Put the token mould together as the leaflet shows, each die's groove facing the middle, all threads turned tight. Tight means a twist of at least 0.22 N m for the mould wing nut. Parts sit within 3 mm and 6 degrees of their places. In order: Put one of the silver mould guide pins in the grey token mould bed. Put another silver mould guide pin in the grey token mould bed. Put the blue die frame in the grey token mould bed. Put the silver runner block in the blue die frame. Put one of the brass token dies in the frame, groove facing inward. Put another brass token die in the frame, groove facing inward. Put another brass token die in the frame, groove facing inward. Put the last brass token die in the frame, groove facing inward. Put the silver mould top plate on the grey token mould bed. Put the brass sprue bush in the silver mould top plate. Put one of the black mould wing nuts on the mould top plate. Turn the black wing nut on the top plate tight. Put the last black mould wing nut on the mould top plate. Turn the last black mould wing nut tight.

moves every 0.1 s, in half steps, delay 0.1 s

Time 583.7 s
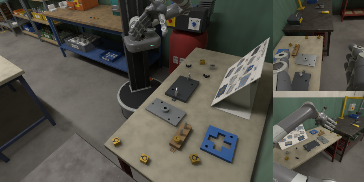C541 R510583461462555426417515553152t500408676i530590678m500590678r470590678e583589587

hold
B500500496
B500500487
B500500474
R496500499 B500500462
B500500451
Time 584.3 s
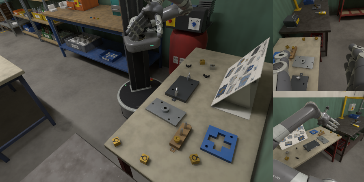C541 R500583460457555429421515559152t500408676i530590678m500590678r470590678e581589580

B500500442
R498500499 B500500434
B500500429
B500500426
B500500426
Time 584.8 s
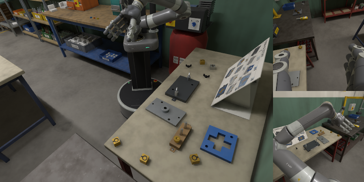C541 R458583462439555444441515579152t500408676i530590678m500590678r470590678e572589556

B500500427
B500500431
B500500436
B500500444
B500500454
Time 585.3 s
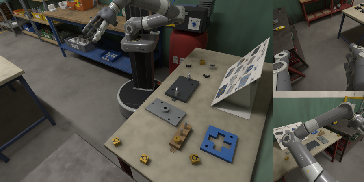C541 R427583472428555459460515590152t500408676i530590678m500590678r470590678e557589536

B500500465
B500500477
R502500500 B500500489
R504500499 B503500498
B510500501
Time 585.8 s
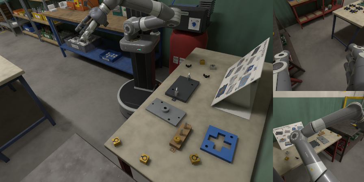C541 R417583476425555465467515593152t500408676i530590678m500590678r470590678e552589530

B520500501
B529500500
B536500500
B543500499
B549500499
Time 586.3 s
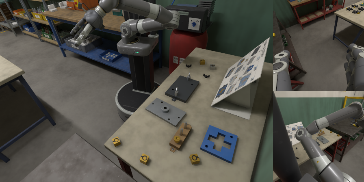C541 R411583461425555465467515593152t500408676i530590678m500590678r470590678e545590515

B555500499
B560500499
B564500499
B567500499
B569500499
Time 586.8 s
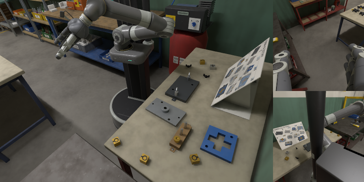C541 R395583426424555465468515593152t500408676i530590678m500590678r470590678e532589484

B569500498
B568500498
B566500499
B563500499
B560500499
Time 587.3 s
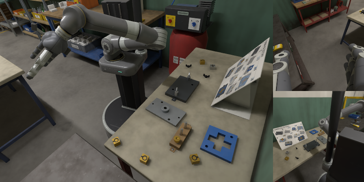C541 R381583396424555465468515594152t500408676i530590678m500590678r470590678e516589449

B555500499
B549500499
B541500499
B534500499
B527500499
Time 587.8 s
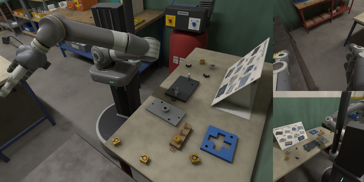C541 R370583372424555466468515594152t500408676i530590678m500590678r470590678e506590426

B518500500
B509500500
B503500502
B500500508
B499500517
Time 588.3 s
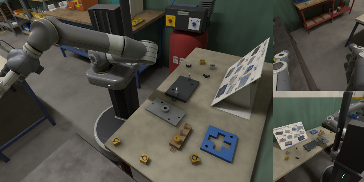C541 R370583367425555465467515593152t500408676i530590678m500590678r470590678e504589421

B500500527
B500500535
R502500500 B500500543
B500500550
B500500556
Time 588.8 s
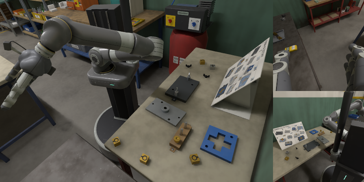C541 R389583359430555455455515588152t500408676i530590678m500590678r470590678e514590432

R500500498 B500500562
B500500567
B500500572
B500500575
B500500578
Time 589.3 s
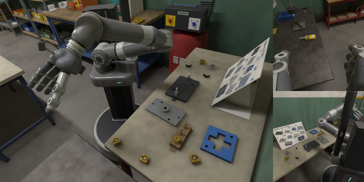C541 R426583351444555438433515573152t500408676i530590678m500590678r470590678e528590454

B500500580
R502500502 B500500580
B500500580
B500500578
B500500576
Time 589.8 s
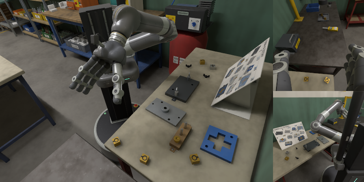C541 R470583354466555424414515549152t500408676i530590678m500590678r470590678e536590483

R498500499 B500500573
B500500569
B500500563
B500500557
R498500499 B500500551
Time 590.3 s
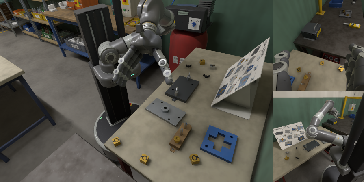C541 R505583366486555418405515526152t500408676i530590678m500590678r470590678e536590508

B500500544
B500500536
R499500499 B500500528
B500500520
R499500499 B500500511
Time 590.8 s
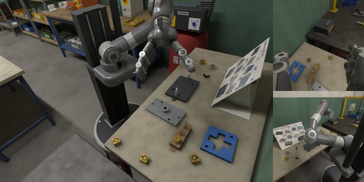C541 R521583376497555417402515513152t500408676i530590678m500590678r470590678e534590520

R497500497
hold
hold
hold
hold
R500490500e500492500
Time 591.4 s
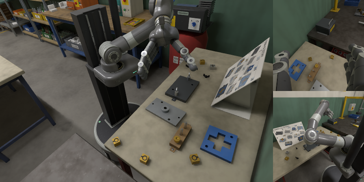C541 R521583376498555417402515513152t500408676i530590678m500590678r470590678e533589521

R500474500e500476500
R499460499e500462500
R499456499e499456499
R500458500e500458500
R500466500e501464501
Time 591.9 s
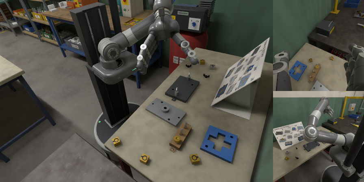C541 R521574376498555417402515513152t500408676i530590678m500590678r470590678e533580520

R500482500e501478501
R500496500
hold
hold
hold
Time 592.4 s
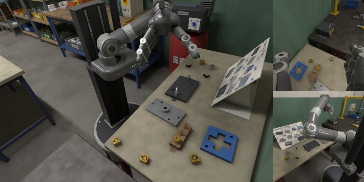C541 R521570376498555417402515513152t500408676i530590678m500590678r470590678e533577521

hold
Ri500504499r500504499
Ri500514494r500514494
Ri500522488r500522488
Ri500520488r500520488
Ri500516489r500516489
Ri500514489r500514489
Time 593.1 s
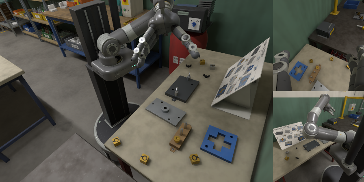C541 R521570376498555417402515513152t500407676i530613667m500590678r470613667e533577521

hold
hold
R513522499508490503500t500502500m500499500
R526546499517478507500t500510500m500490500
R537566496522468510500t500512500i500501499m500488500r500501499
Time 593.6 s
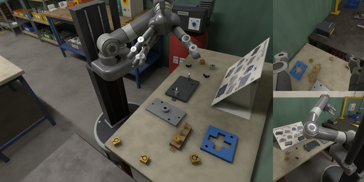C541 R524575376503560420401512505152t500411676i530624658m500587679r470624658e532573521

R545580497525462513500t500511499m500489499
R548588497525462513500t500509499m500490499
R545590497523464514500t500507500m500489500
R538590498521470514500t500506500m500488500
R531588499515478511500t500507500m500488500
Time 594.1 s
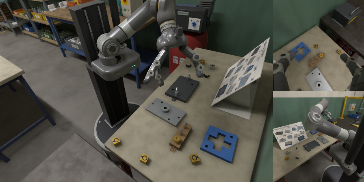C541 R536597375517576437403501476122t500424676i530625657m500569678r470625657e527558516

R525588501511482509500t500507500m500488500
R518588500510484508500t500508500m500488500
R517586498508488506500t500508499m500488500
R514584498505490506500t500509500m500488500
R514582501505490506500t500509500m500488500e519524483
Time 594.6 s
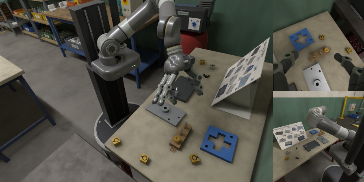C541 R542622375519583448408496461093t500435676i530625657m500551678r470625657e530559509

R511578501504492504500t500510500m500488500
R508570500504494504500t500510500m500488500
R506558500503494503500t500510500m500488500
R503532500t500510500m500488500
R500510500t500511500m500495500
